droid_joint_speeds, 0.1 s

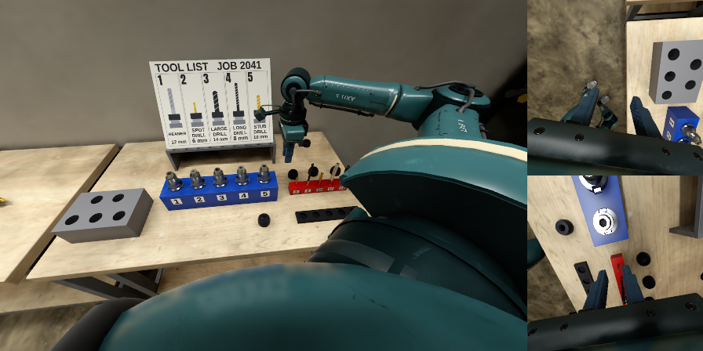R joints 80 82 -77 116 -90 93 -23, 373 -387 982, 0 0 -100, 83 -56 0, 24. L joints 94 50 -81 92 -87 102 -97, 493 266 1052, 0 0 -100, 64 -77 0, 50. Torso joints 405. Base. Head -40 46. Camera 91 -52 1335, 53 -45 -72, -64 -76 0

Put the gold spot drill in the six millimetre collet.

[-0.23, 0.44, -0.13, 0.04, -0.09, -0.37, -0.39, 0.79, 0.00, 0.00, 0.00, -0.01, 0.00, 0.00, 0.00, 0.55, 0.000, 0.000, 0.000, 0.00, 0.00, 0.00]
